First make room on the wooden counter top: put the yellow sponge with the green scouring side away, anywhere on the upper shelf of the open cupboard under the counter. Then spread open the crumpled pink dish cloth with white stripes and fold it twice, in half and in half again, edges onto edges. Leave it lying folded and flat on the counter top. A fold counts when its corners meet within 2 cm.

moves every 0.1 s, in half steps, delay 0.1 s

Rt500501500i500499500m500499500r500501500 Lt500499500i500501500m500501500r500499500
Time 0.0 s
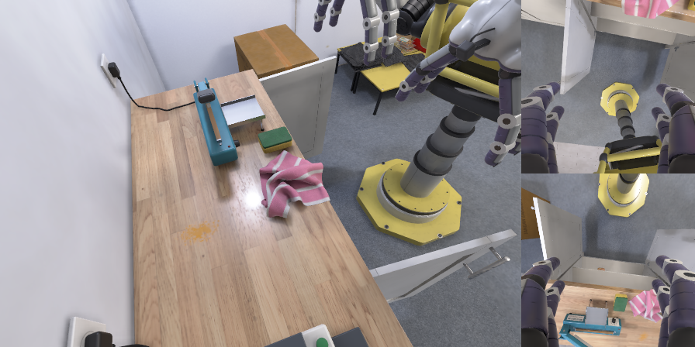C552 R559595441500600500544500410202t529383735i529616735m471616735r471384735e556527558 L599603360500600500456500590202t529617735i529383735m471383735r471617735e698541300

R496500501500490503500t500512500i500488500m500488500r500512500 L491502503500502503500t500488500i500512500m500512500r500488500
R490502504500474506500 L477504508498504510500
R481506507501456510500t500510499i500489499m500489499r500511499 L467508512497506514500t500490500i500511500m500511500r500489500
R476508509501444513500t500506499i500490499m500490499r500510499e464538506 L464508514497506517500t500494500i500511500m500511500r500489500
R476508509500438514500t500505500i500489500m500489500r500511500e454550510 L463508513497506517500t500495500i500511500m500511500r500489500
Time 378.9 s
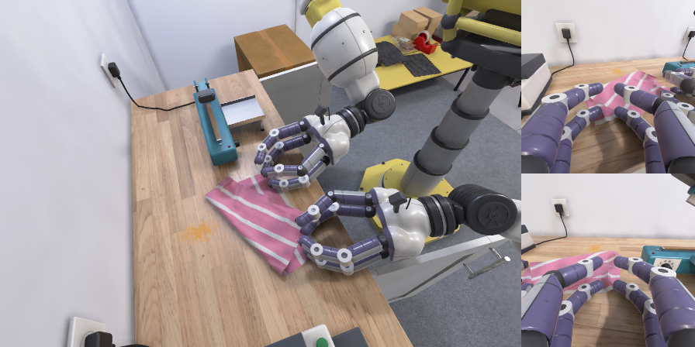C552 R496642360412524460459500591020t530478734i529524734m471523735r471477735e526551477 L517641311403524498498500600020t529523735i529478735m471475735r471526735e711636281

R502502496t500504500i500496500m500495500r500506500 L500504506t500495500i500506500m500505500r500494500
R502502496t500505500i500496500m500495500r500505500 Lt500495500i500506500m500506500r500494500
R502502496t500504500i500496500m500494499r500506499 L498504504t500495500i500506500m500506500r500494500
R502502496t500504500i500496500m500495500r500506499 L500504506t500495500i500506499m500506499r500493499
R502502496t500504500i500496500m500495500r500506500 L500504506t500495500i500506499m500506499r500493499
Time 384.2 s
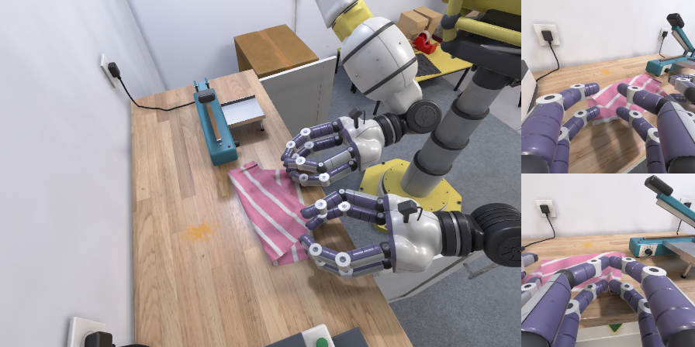C552 R512641362405524480479500598000t530494735i529512735m471512735r471489735e536553458 L519638311405526516516500599036t529531735i529469734m471469734r471531735e714613271

L508494506500480503500
L513492507500472503500
L510494505501476504500
hold
hold
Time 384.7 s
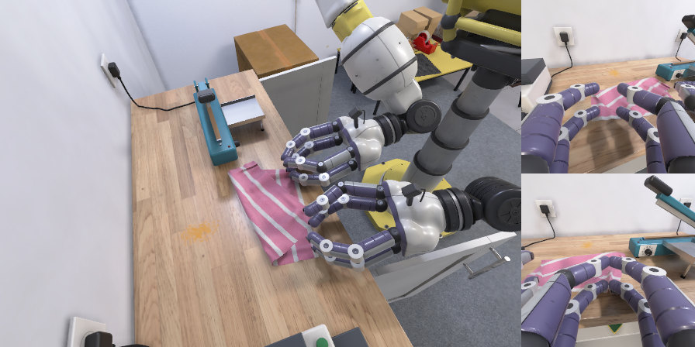C552 R512640362405524480480500598000t530494735i529512735m471512735r471489735e536553458 L522636312403526499499500600036t529531735i529469734m471469734r471531735e715634279

hold
hold
hold
hold
L500498500
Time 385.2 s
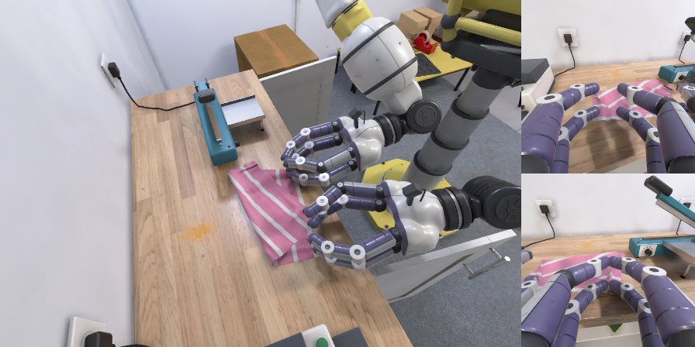C552 R512640362405524480480500598000t530494735i529512735m471512735r471489735e536553458 L522636312403524498498500600036t529531735i529469734m471469734r471531735e715636280

hold
L500500500
hold
hold
hold
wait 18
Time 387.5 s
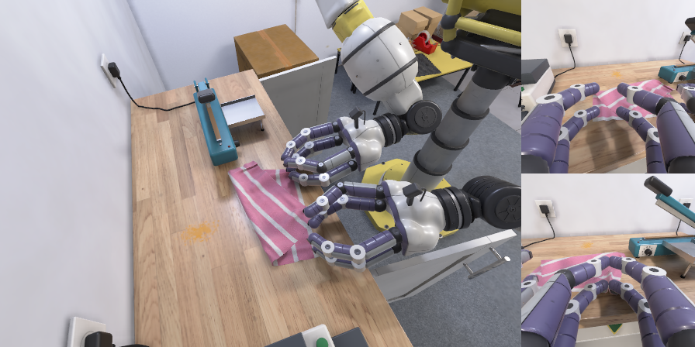C552 R512640362405524480480500598000t530494735i529512735m471512735r471489735e536553457 L522636311403524498498500600036t529531735i529469734m471469734r471531735e715636280

hold
L490512498500498500500
L482524495500496500500
L482532495
L490530498
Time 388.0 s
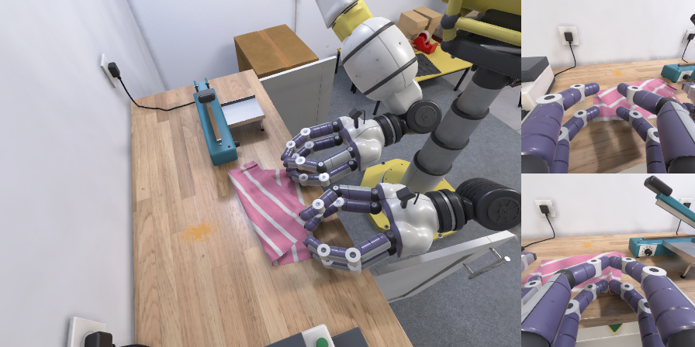C552 R512641362405524480480500598000t530494735i529512735m471512735r471489735e536553458 L519639311403524497497500600036t529531735i529469734m471469734r471531735e713638281

L497518500
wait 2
L500504500r500499500
L499504501t500495500i500505500m500504500r500494500
hold
L498504504t500495500i500505500m500504500r500494500
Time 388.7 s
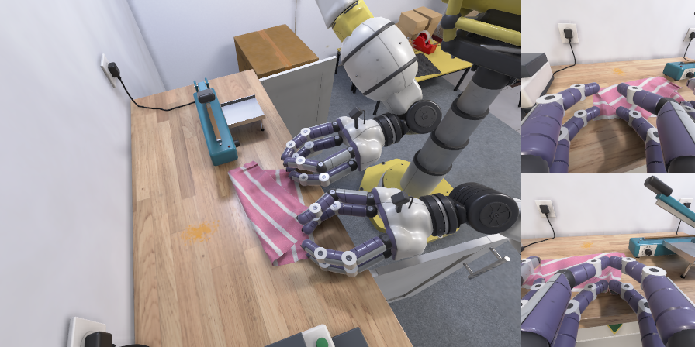C552 R512640362405524480480500598000t530494735i529512735m471512735r471489735e536553458 L518641311403524496496500600034t529530735i529470734m471470734r471530735e712641283

L500504506t500495500i500505500m500504500r500494500
L500504506t500495500i500505500m500504500r500494499
L501504504t500495500i500505500m500504500r500494499
L501504504t500495500i500505500m500505500r500494499
L500504506t500495500i500505500m500505500r500494500
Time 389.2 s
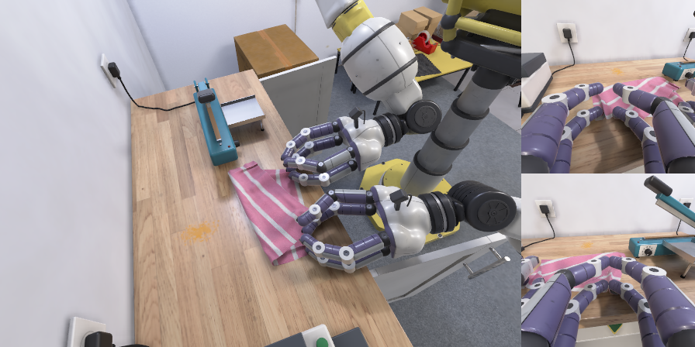C552 R512640362405524480480500598000t530494735i529512735m471512735r471489735e536553458 L518641312403524496496500600017t529521735i529478734m471476734r471523735e712641284

Lt500495500i500505500m500505500r500495500
L498504504t500495500i500505500m500505500r500495500
L500504506t500495500i500505500m500505500r500494500
L500504506t500495500i500505500m500505500r500494500
Lt500495500i500505500m500505500r500494499
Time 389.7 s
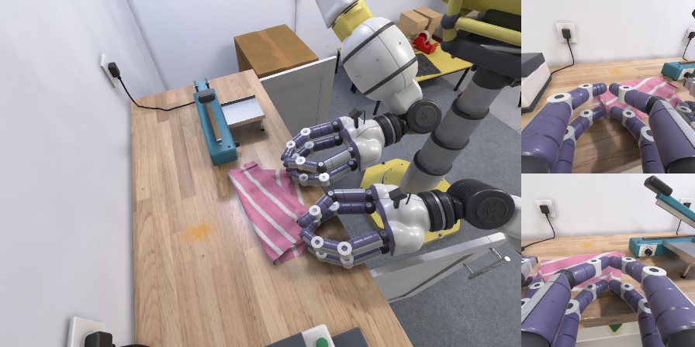C552 R512640362405524480480500598000t530494735i529512735m471512735r471489735e536553458 L518641313403524496496500600002t529513735i529486735m471482735r471516735e711642284

L500504503t500495500i500505500m500505500r500493499
Lt500494499i500506499m500506499r500493499
Lt500495499i500507499m500506499r500493499
Li500508499m500507499r500497499
Lt500494497i500509496m500507497r500492496
Lt500484493i500521490m500520491r500479490
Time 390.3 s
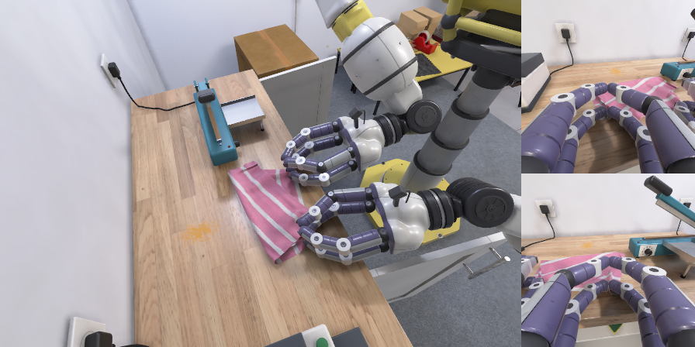C552 R512640362405524480480500598000t530494735i529512735m471512735r471489735e536553458 L518641314403524496496500600000t529510736i529488737m471487736r471512736e711642284

Lt500474487i500535481m500533483r500464482
Lt500469483i500543475m500542476r500456475
Lt500469483i500544475m500542476r500456475
Li500544474
hold
Lm500542476
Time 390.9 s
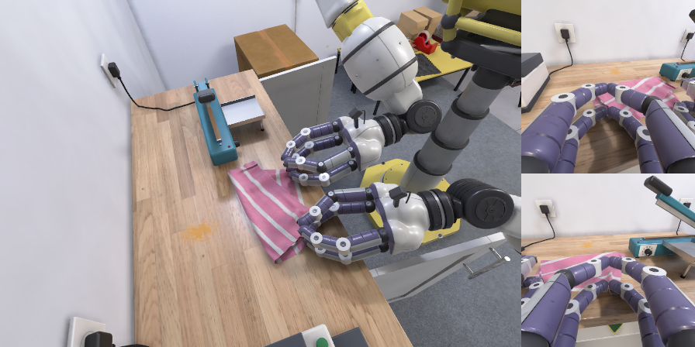C552 R512640362405524480480500598000t530494735i529512735m471512735r471489735e536553458 L518641314403523497497499600000t529507735i529489736m471488735r471510735e712642284

hold
hold
hold
hold
hold
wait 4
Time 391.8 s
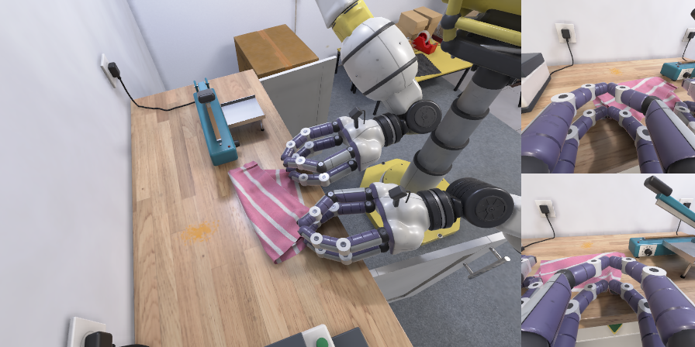C552 R512640362405524480480500598000t530494735i529512735m471512735r471489735e536553458 L518641314403524496496500600000t529507735i529489736m471488735r471509735e711642284

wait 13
R500486500 L503490500500500497500
R500474500500498497500 L503474500
R501464499502498496500 L506460500499500496500
R503462500502498496500 L506454500500500494500
R506460500500498494500 L508452500500500494500
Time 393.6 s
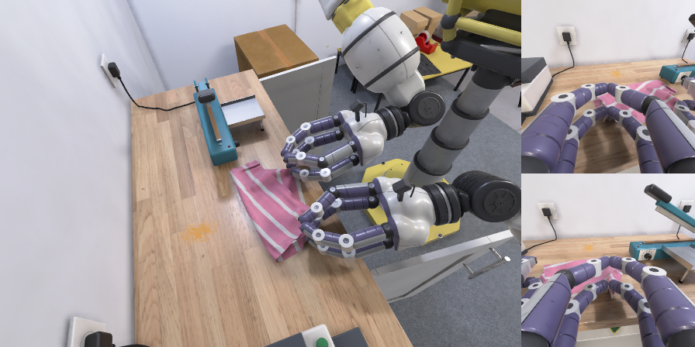C552 R513635362406526479479500598000t530494735i529512735m471512735r471489735e536549460 L519635314403525496496500600000t529507735i529489736m471488735r471509735e711639283

R507454499500496494500 L511452500500500494500
R511448500502496496500 L516444502500500494500
R513446502502496496500 L517442501499500493500
R514444500500496494500 L518444502500502492500
R514442500502496493500 L520442503502502493500
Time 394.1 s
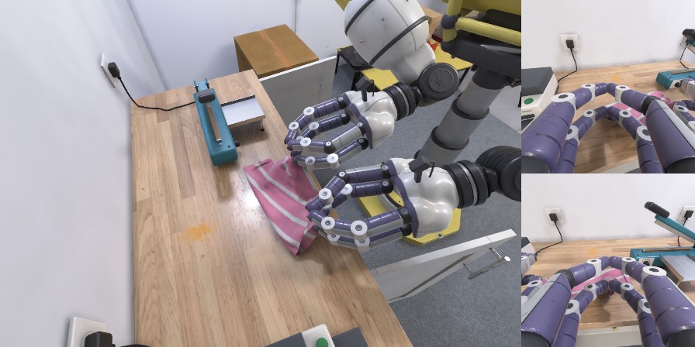C552 R515622362408531476475500597000t530494735i529512735m471512735r471489735e535541466 L523622314405530496495500600000t529507735i529489736m471488735r471509735e710628278

R514448500 L518448502500500494500
R511460500500498497500e507470513 L514462500
R506482500 L507478499500500497500
R500494500500500500500
R499500499
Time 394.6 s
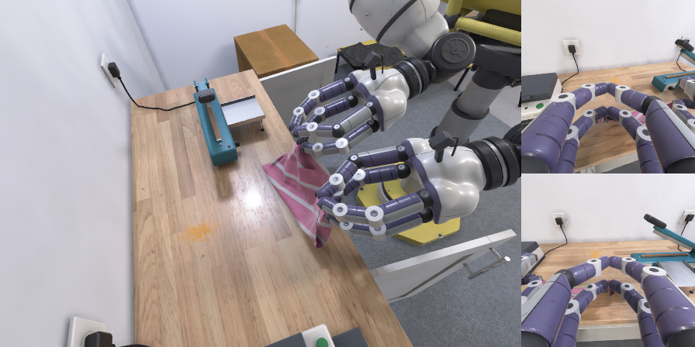C552 R518612362410534474473500596000t530494735i529512735m471512735r471489735e535532472 L527612314406534496496500600000t529507735i529489736m471488735r471509735e710619275

hold
hold
hold
hold
hold
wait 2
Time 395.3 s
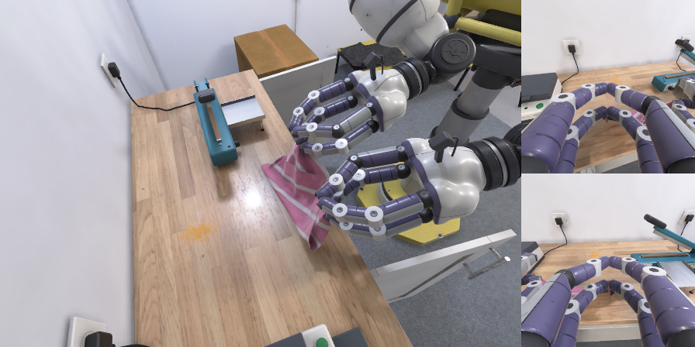C552 R518612362409534475473500596000t530494735i529512735m471512735r471489735e535532471 L527612314406534496496500600000t529507735i529489736m471488735r471509735e710619275

hold
hold
hold
hold
hold
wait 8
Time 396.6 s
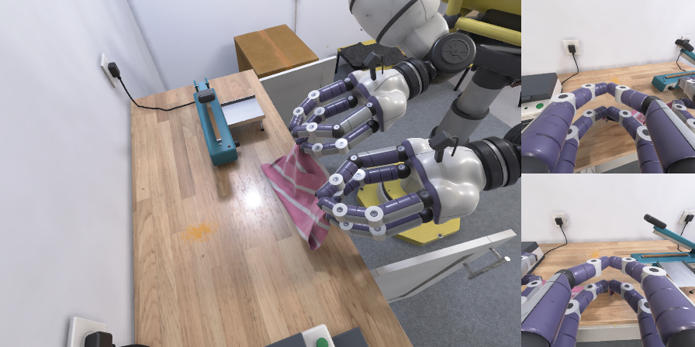C552 R518612362409534475473500596000t530494735i529512735m471512735r471489735e535532471 L527612314406534496496500600000t529507735i529489736m471488735r471509735e710619275

hold
hold
hold
hold
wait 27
R510478499500500497500 L507478504500500497500
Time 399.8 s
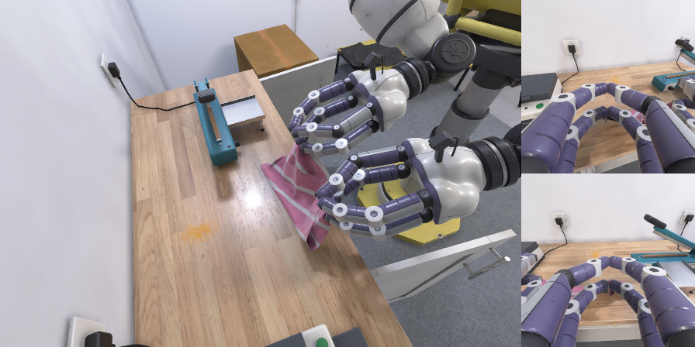C552 R518612362409534475473500596000t530494735i529512735m471512735r471489735e535532471 L527612314406534496496500600000t529507735i529489736m471488735r471509735e710619275

R519456496502498496500 L517456509
R527432497503496494500 L526432514500500494500e495444486
R531424498503496492500 L532424517500500492500
R534420498502496490500 L535416517500502489500
R539420504502496493500 L541418517500502489500
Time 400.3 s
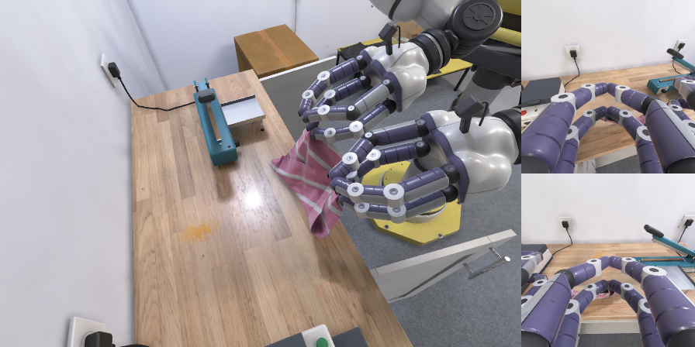C552 R524598361412539473470500596000t530494735i529512735m471512735r471489735e537525475 L533598317407538496495500600000t529507735i529489736m471488735r471509735e709610272

R548422510502498493500 L549420514502500490500
R553426516502498493500e521454519 L556426510500498492500
R555428520503498494500 L559426510500498492500
R553430521502498496500 L558428512500498492500
R542444518502498496500e529448519 L545442510500500492500
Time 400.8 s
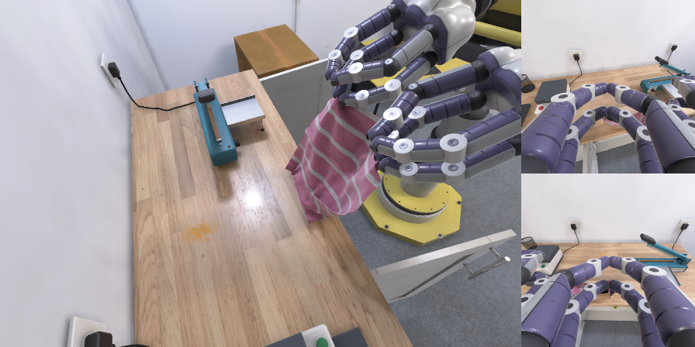C552 R538578365416545470467500594000t530494735i529512735m471512736r471489735e541514482 L547578321410544495494500600000t529507735i529489736m471488735r471509735e711595269

R528460512502500496500e536440518 L532460505
R514478506e528458509 L517480503
R504494502 L506494500
hold
R499500499
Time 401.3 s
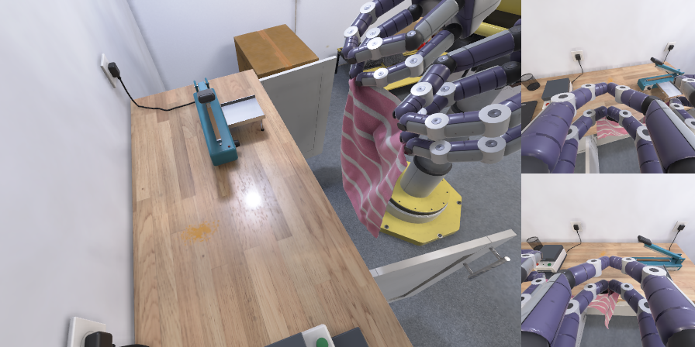C552 R543571367417547470466500594000t530494735i529512735m471512735r471489735e547504485 L553571322412546495494500600000t529507735i529489736m471488735r471509735e713588267

hold
hold
hold
L501500499
hold
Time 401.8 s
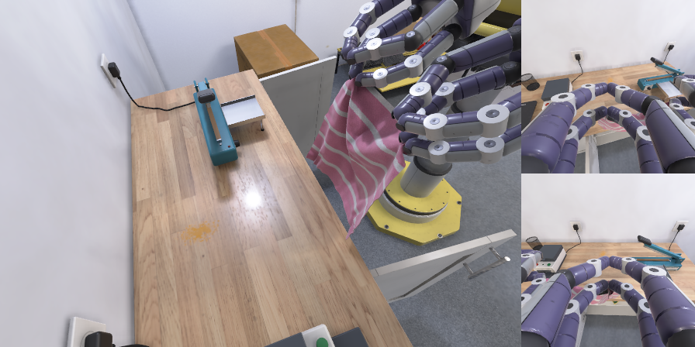C552 R543571367417547471467500594000t530494735i529512735m471512735r471489735e547504485 L553571322412547495495500600000t529507735i529489736m471488735r471509735e713588267

hold
hold
hold
hold
hold
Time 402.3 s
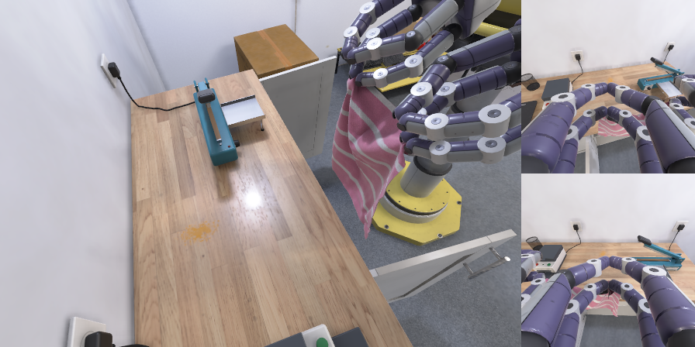C552 R543571367417547470467500594000t530494735i529512735m471512735r471489735e547504485 L553571322412547495495500600000t529507735i529489736m471488735r471509735e713588267

hold
hold
hold
R497522497 L497524494
R493546493 L495548489
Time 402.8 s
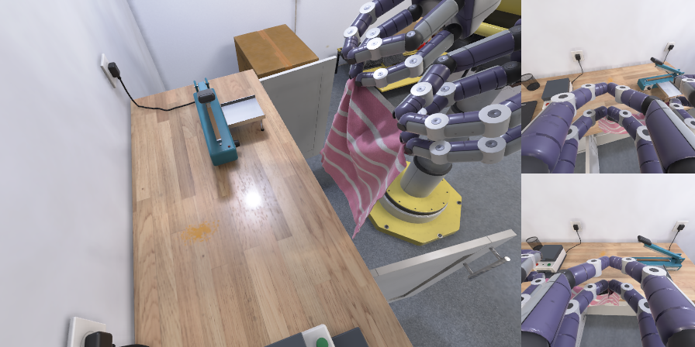C552 R543571367417547470467500594000t530494735i529512735m471512735r471489735e547504485 L553571322412546495495500600000t529507735i529489736m471488735r471509735e713588267

R490566490 L491566481
R486570488 L488568478
R479564489 L481564480
R466556488 L469558479
R447536484501498499500e481520509 L448540480501500499500
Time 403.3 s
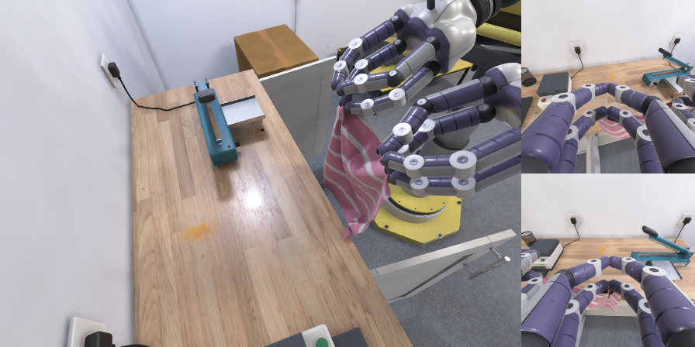C552 R539588364416546471467500594000t530494735i529512735m471512735r471489735e544511479 L549588317412547495495500600000t529507735i529489736m471488735r471509735e716597267

R430516484 L431516482
R423502485500498497500 L424502484500498497500
R423502485499498496500 L424500484
R423500482 L423500482
R424500484499498499500 L424500484
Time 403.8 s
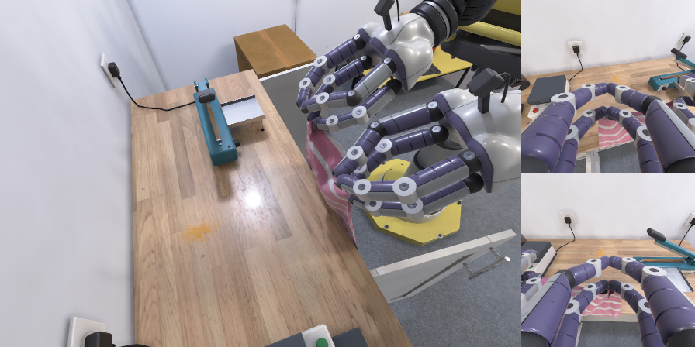C552 R521592359417548472467499595000t530494735i529512735m471512735r471489735e539517483 L531592312413549496495499600000t529507735i529489736m471488735r471509735e705598271

R424500484499498499500e482514522 L425500485499500501500
R421500483e485512522 L424500484
R421502483 L426502482500498500500
R427506484499496499500 L427506484
R430514484 L428514485499498501500
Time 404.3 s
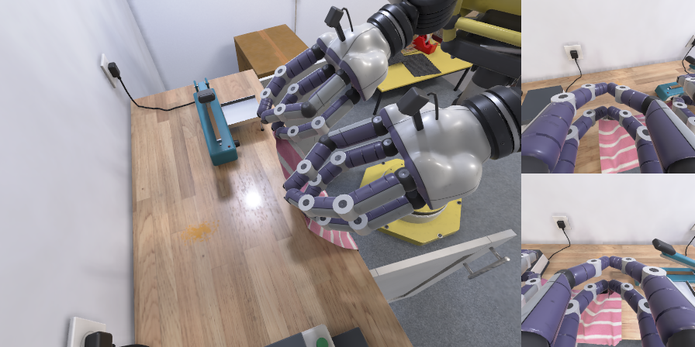C552 R500593355418550472467499595000t530494735i529512735m471512735r471489735e534521486 L510593307414550496495499600000t529507735i529489736m471488735r471510735e689595278

R431524485 L433524484
R434534485 L437532485
R438540487 L440540485
R445546488e487528498 L445546488
R448548489 L448548489
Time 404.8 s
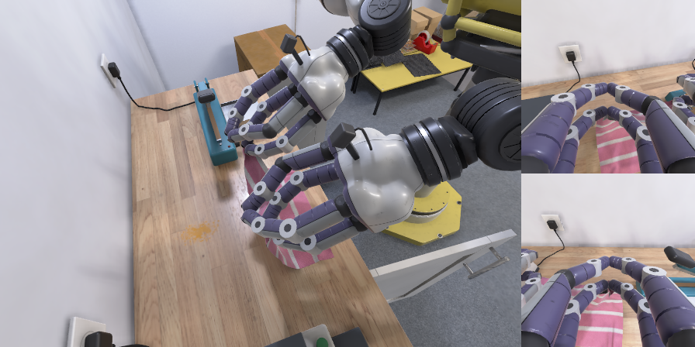C552 R483601350418551472467499594000t530494735i529512735m471512735r471489735e530529487 L493601303414551496495499600000t529507735i529489736m471488735r471510735e677595287

R449550490 L451552489
R449550490 L449552490
R451550489 L449550490
R449550487 L448550489
R448552489 L448550489
